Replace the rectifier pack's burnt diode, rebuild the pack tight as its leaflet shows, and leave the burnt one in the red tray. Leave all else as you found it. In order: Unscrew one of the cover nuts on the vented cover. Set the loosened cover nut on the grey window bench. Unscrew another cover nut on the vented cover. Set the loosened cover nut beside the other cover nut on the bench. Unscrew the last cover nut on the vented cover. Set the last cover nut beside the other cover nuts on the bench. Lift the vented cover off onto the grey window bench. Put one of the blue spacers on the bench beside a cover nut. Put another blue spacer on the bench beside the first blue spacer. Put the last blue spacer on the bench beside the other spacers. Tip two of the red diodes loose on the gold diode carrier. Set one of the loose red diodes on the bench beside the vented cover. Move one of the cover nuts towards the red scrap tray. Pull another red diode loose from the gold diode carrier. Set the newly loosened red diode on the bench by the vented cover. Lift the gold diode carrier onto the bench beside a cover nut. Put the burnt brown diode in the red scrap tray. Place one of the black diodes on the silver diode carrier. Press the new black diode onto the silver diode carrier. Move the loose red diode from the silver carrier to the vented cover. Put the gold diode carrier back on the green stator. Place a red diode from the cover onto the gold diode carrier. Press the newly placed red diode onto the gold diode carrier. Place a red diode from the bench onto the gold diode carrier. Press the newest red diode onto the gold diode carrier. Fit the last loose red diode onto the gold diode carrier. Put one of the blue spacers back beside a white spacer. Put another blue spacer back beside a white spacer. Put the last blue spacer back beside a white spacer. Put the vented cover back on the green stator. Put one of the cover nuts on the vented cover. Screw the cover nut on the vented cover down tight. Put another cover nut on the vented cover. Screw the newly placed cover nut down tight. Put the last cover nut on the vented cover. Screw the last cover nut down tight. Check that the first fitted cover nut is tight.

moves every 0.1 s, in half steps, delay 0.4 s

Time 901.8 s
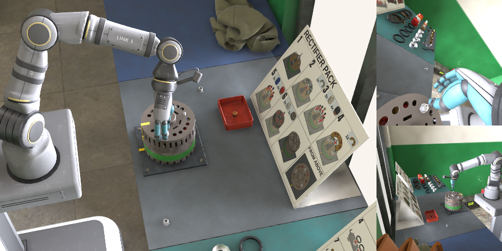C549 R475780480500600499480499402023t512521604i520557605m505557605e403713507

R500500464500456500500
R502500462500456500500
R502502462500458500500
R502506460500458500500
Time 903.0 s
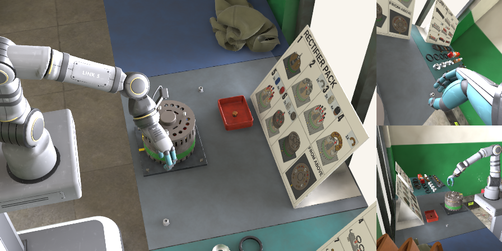C549 R476783459501600501558500418023t512521604i520557605m505557605e388705471

R499534454500456500500
R500534458500458498500
R502534462500458498500
R500534464500458500500
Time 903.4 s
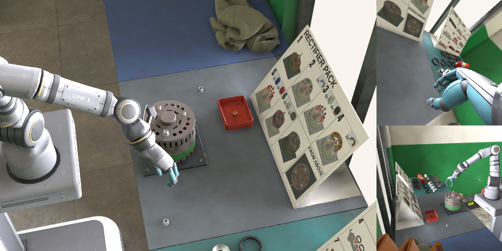C549 R476789449501600501578500437023t512521604i520557605m505557605e384707461

R501536466500456500500
R499538468500456500500
R499542472500458500500
R500546480500464500500
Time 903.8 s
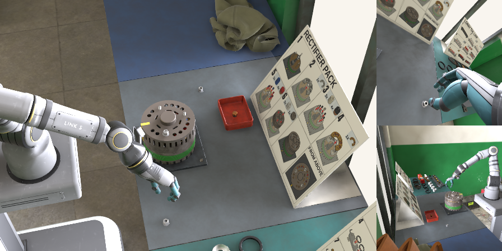C549 R476795442501600501592500461023t512521604i520557605m505557605e381711450

R499552488500470500500
R500544496500480500500
R500534500500490500500
R500518502
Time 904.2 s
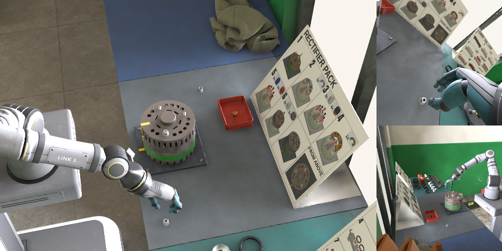C549 R476802436500600501599500487023t512521604i520557605m505557605e378722435

hold
hold
hold
R502504500
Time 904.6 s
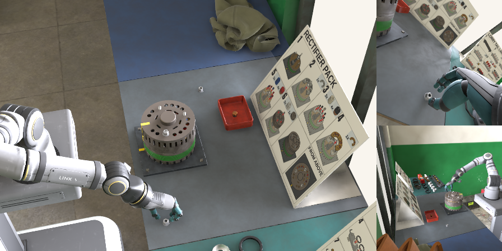C549 R476810435500600501600500499023t512521604i520557605m505557605e378730429

R502508500
R502512500
R502516500
R500518500e505508493
R500518500
